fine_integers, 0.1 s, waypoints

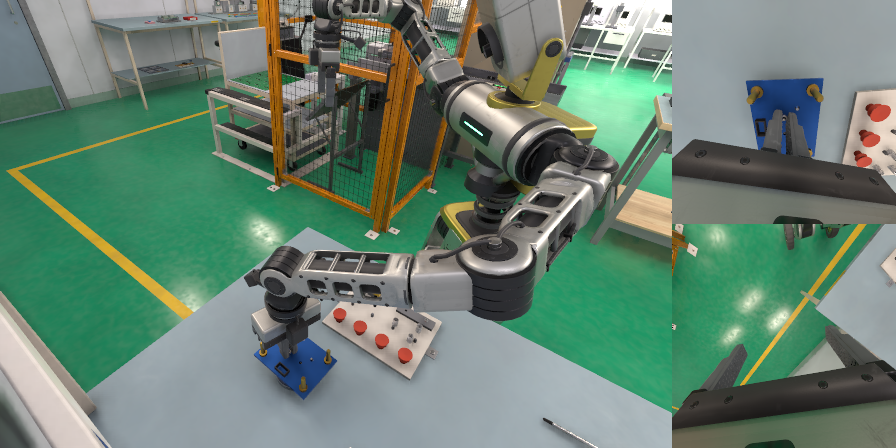R 377 -317 359, 0 0 -100, 0 100 0, 110. L 545 252 65, 0 0 -100, -91 -41 0, 7. Base. Camera 565 616 647, -20 -76 -61, -98 21 6
37665,-31746,35913,16,31411,2,11000,54532,25241,6515,-26352,17062,-29,738,0,0,0

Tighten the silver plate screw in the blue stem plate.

37677,-31766,35875,16,31413,-1,11000,54495,25292,6496,-18415,25444,-32,26,32,-16,-6
